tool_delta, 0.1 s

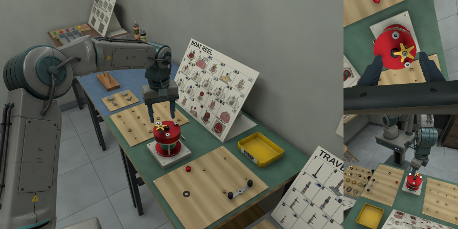R -62 550 711, 0 100 -1, -97 0 -26, 61. Camera 731, -3 61 79, 100 5 0

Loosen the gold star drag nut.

R494505514500500505500
